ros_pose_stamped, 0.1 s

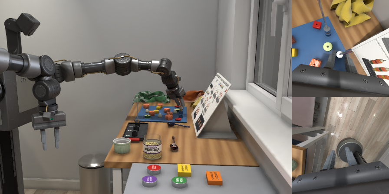R 400 -268 102, 0 0 -100, -71 -71 0, 32. L 695 641 68, 25 47 -85, 88 -47 0, 28. Base. Camera 1056 -1172 511, -30 93 -21, 95 31 0
right_pose: {position: {x: 0.4004, y: -0.2683, z: 0.1020}, orientation: {x: 0.924, y: -0.383, z: -0.001, w: 0.001}}
right_gripper: {position: 0.0322}
left_pose: {position: {x: 0.6949, y: 0.6407, z: 0.0676}, orientation: {x: -0.824, y: -0.496, z: -0.235, w: 0.142}}
left_gripper: {position: 0.0277}
base: {forward: 0.0000, left: 0.0000, turn_left: 0.000}

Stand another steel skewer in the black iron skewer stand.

right_pose: {position: {x: 0.4000, y: -0.2680, z: 0.1022}, orientation: {x: 0.924, y: -0.383, z: 0.000, w: 0.001}}
left_pose: {position: {x: 0.6949, y: 0.6416, z: 0.0679}, orientation: {x: -0.824, y: -0.497, z: -0.234, w: 0.142}}
left_gripper: {position: 0.0000}
